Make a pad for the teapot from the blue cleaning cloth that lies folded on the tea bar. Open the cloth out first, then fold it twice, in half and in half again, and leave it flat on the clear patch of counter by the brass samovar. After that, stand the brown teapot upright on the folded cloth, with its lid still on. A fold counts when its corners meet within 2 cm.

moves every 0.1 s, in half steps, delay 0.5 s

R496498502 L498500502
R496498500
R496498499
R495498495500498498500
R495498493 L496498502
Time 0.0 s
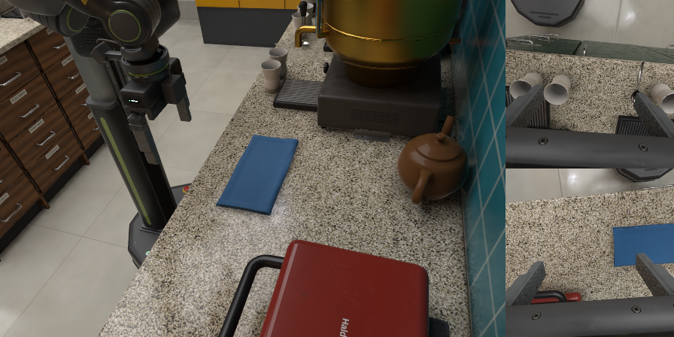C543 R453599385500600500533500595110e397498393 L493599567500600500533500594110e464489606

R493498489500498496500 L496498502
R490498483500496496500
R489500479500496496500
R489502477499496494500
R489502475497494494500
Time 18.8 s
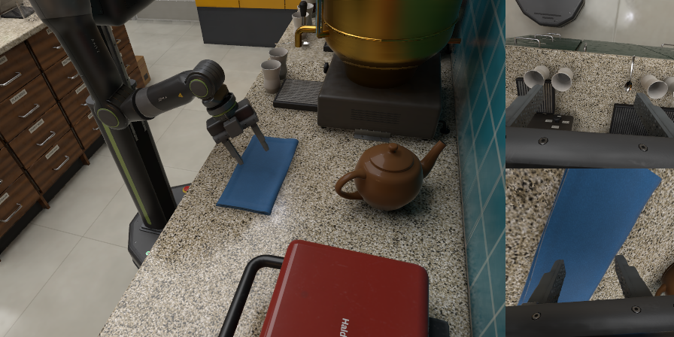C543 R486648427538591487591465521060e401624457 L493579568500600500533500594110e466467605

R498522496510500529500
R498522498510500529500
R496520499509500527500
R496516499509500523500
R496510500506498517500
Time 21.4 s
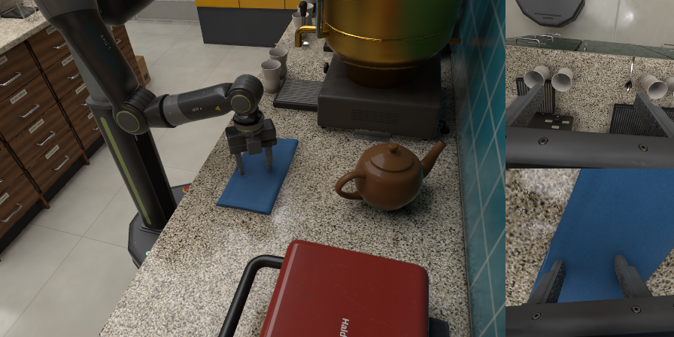C543 R486660426500600500598500520060e417621445 L493579568500600500533500594110e465467605

R454502488
R448502486
R443500483
R443500483
R445502483
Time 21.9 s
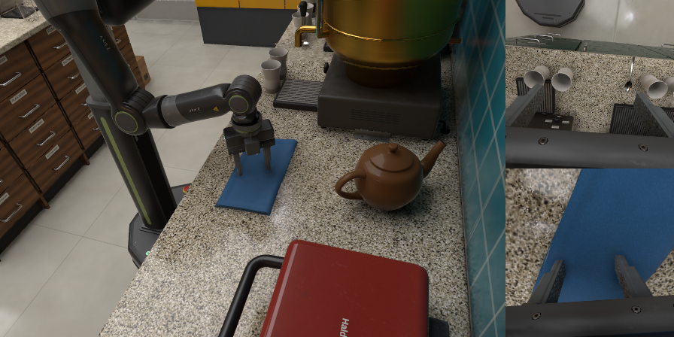C543 R484660426501600500598500520060e416621445 L493579568500600500533500594110e465467605

R448502484
R454500488
R464496488500502500490
R474478487500506500500
R478460483500510500490
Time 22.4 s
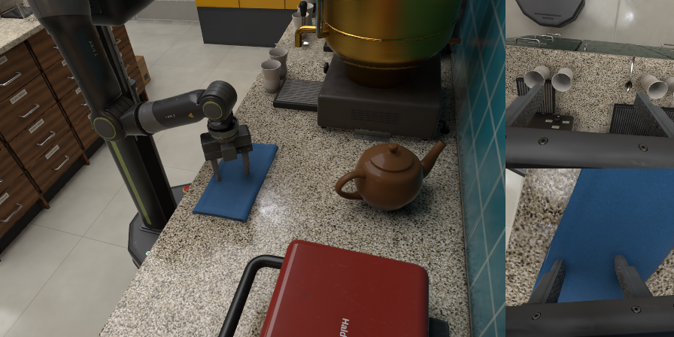C543 R470660422501600500598499520060e403623442 L493578568500600500533500594110e465467605

R470466467500520502500
R460482453500532502500
R453490447502538500486
R453492445502538498482
R453494447500536500500
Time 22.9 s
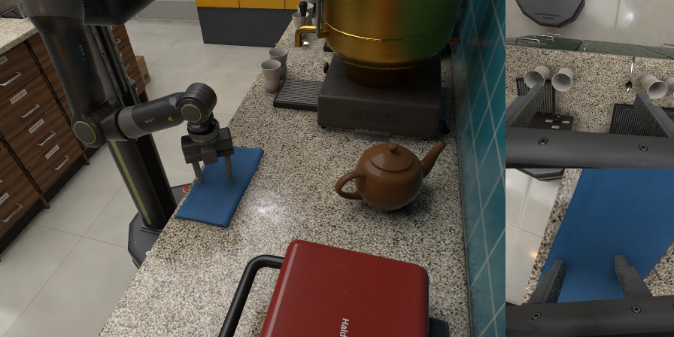C543 R461656418501600500599499517060e393623438 L493578567500600500533500594110e465467605

R456494451500534500479
R463494458500528500500
R472494467500522500500
R484496484500512500500
R494498497500504500500
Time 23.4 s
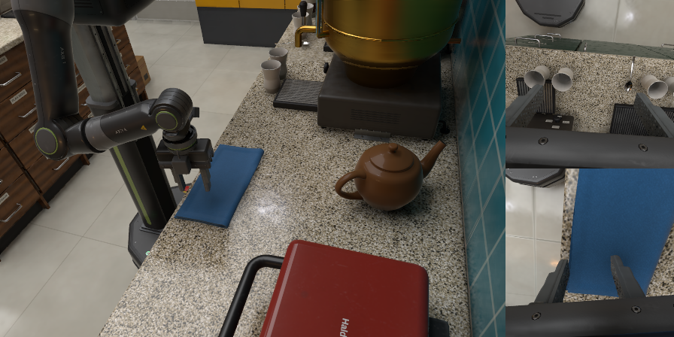C543 R450652405500600500599500486043e382617420 L493578567500600500533500594110e465467605

hold
hold
hold
hold
hold
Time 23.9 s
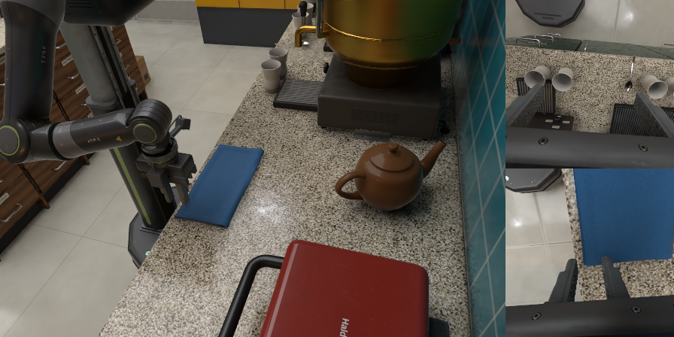C543 R443651396500600500594500466029e371608408 L493578567500600500533500594110e465467605

R498500502
hold
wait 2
R498516496
R495534493500502500500
R495536495
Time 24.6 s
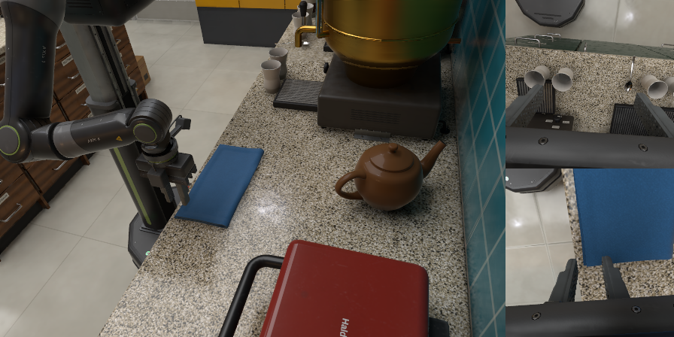C543 R443651397500600500594500466029e371608408 L493578567500600500533500594110e465467605

R498528498498500500491
R498518502
R500508500500500500481
R504502500
R508500497500500500478
R508500497
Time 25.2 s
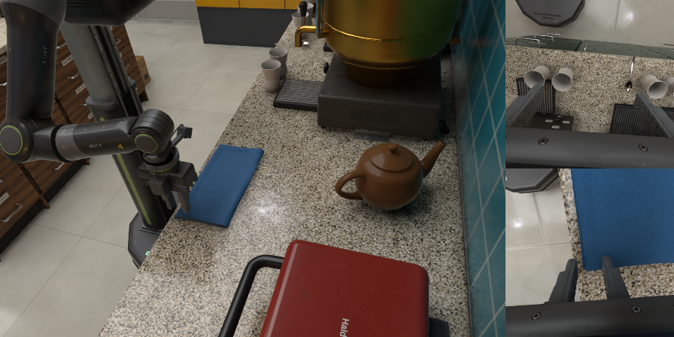C543 R442657395500600500594500466029e371609410 L493578567500600500533500594110e465467605

R508500497
R508500497
R506500497
hold
hold
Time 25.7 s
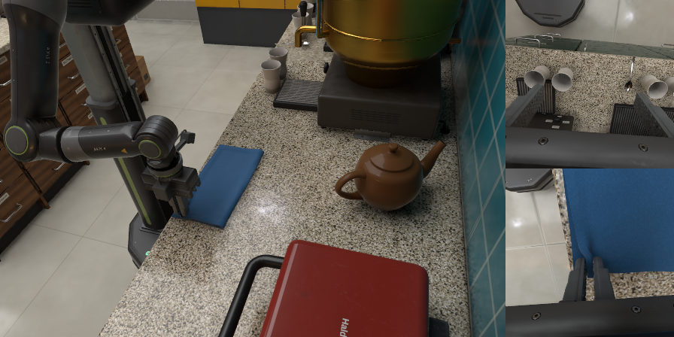C543 R443660395500600500594500466008e373611412 L493578567500600500533500594110e465467605

hold
R504476500
R512452497
R525440491
R537436487
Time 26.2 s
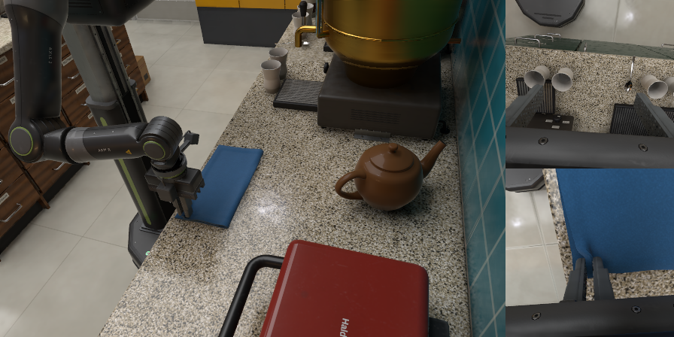C543 R445660394499600500594500466008e375611412 L493578567500600500533500594110e465467605

R548442484
R560450479
R568462476
R570474475
R573488475
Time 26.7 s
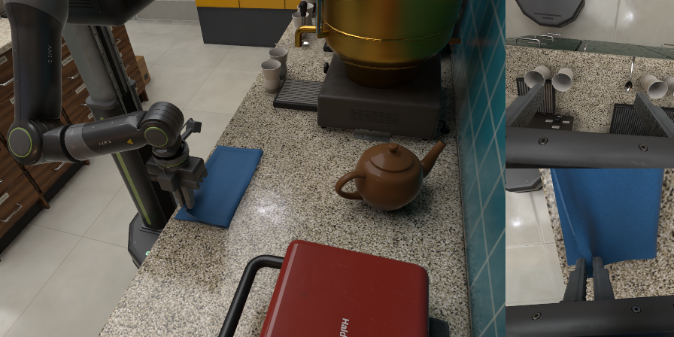C543 R450650393500600500594500466008e378609407 L492578567500600500533500594110e465467605

R573498475
R571510475
R570520475
R566532478
R560544479
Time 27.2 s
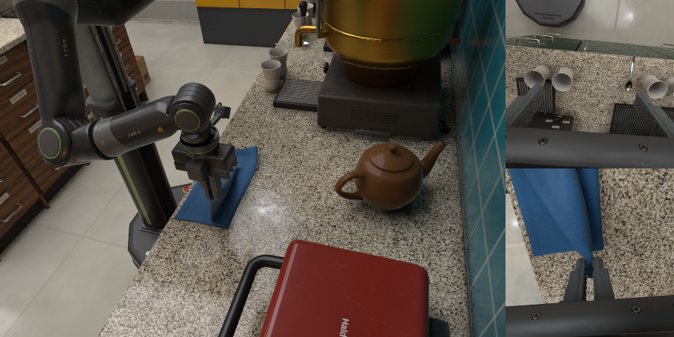C543 R468639386499600500594501466008e397606400 L493578567500600500533500594110e465467605

R550554482498498498500
R538562485
R523558491
R511546495500500498512
R502524498
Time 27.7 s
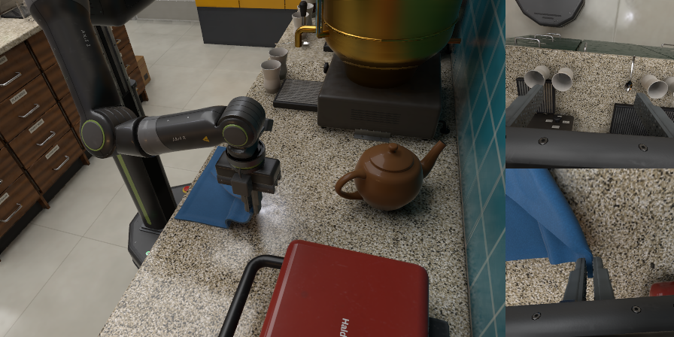C543 R487645380499600500594501466008e418604403 L493578567500600500533500594110e465467605

R498506500
hold
hold
hold
R498494500500500500524
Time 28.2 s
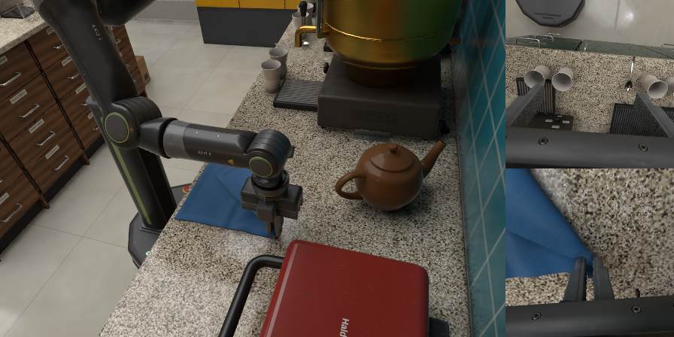C543 R496660377499600500594501467008e429603407 L493578567500600500533500594110e465467606

R502464500
R502436502498498498509
R490440515498488498500
R472460534498478500497
R461482545498470498500
